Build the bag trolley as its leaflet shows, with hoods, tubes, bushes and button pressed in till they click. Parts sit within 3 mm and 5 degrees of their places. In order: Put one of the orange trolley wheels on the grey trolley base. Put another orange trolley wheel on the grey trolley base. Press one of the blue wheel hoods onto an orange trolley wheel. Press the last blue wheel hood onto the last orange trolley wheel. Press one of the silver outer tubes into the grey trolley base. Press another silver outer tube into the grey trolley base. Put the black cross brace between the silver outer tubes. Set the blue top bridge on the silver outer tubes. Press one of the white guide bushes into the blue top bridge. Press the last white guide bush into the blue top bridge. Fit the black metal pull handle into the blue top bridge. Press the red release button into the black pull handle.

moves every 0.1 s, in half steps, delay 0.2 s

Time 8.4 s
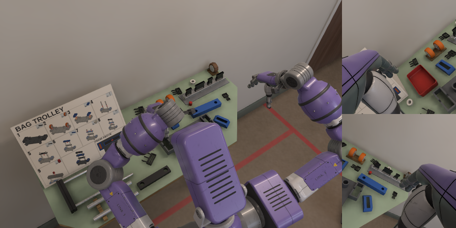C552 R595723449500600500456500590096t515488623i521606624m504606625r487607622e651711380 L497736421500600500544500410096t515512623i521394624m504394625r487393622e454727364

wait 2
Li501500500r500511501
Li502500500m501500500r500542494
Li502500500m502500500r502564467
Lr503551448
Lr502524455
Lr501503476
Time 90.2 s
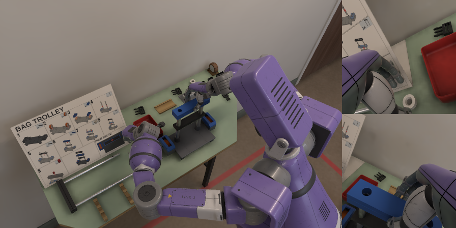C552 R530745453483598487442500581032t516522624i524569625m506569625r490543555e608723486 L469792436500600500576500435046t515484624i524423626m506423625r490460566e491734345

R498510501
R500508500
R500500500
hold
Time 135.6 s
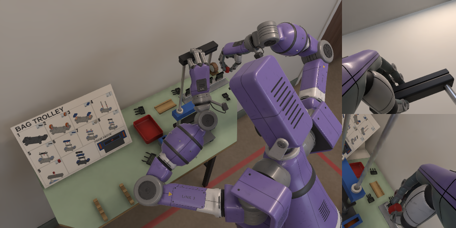C552 R565714476500600500410500543009t515534624i524559625m506557625r490543555e652699483 L526676448474500597502600501020t515471624i525436625m506435624r489457556e492732351

hold
hold
hold
L502518499e501510496
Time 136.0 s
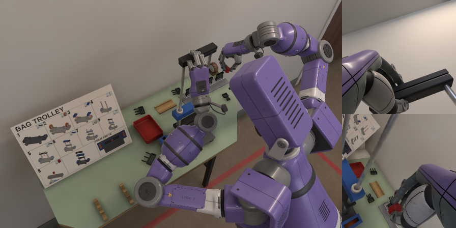C552 R565714476500600500410500543009t515534624i524559625m506557625r490543555e652699483 L526678448474500597502600501020t515471624i523436625m506435624r489457556e492734351

L502540499e503526491
L500556500e508542485
L497566499e513552481
L497568499e514552479
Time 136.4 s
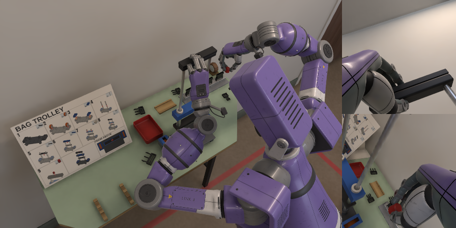C552 R565714476500600500410500543009t515534624i524559625m506557625r490543555e652700483 L526683448474499597501600501020t515471624i523436625m506435624r489457556e492736350

L497572499e516552478
L498572501t504470488i499517494e518552477
L501572502e520550479
L501572502e523546480
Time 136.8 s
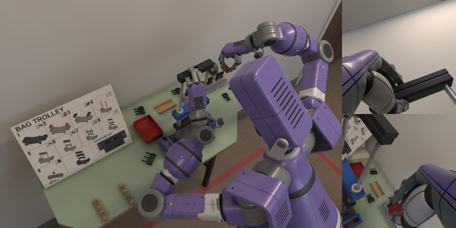C552 R565714476500600500410500543009t515534624i524559625m506557625r490543555e652699483 L526696448474499597502600501020t515471624i523436625m506435624r489457556e495747345

L501572502e523542480
L500570500e520538479
L502566499e518534479
L500560500e518528484
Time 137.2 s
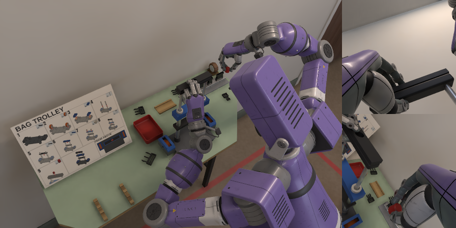C552 R565714476500600500410500543009t515534624i524559625m506557625r490543555e652699483 L526714448474499597502600501020t515471624i524436625m506435624r489457556e500758341

L500550500e515520487
L501540502
L501526502
L500514500
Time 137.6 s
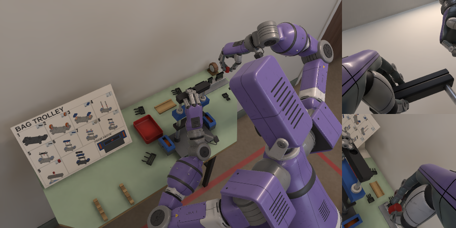C552 R565714476500600500410500543009t515534624i524559625m506557625r490543555e652699483 L526727448474499597502600501020t515471624i524436625m506435624r489457556e503764337

L500504500
hold
hold
R479482486504494499500 L499500498t502477492i497513496m500508497
R455468471509488497500 Lt501492498i499504499m500503499
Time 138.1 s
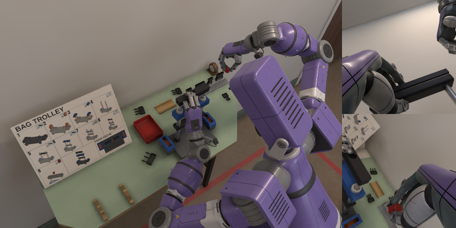C552 R565714476500600500410500543009t515534624i524559625m506557625r490543555e652699483 L526729448474499597502600501020t515471624i524436625m506435624r489457556e505766336

R430478454513484496500 L499498496t500501500i500499500m500499500
R413494440515482495500 L501498491t500501500i501499500m500499500
R410508437518482496500e407458493 L505500477t500501500i500498500m500498500
R410514437518482496500e405460485 L508502460t500501500i500498500m500497500
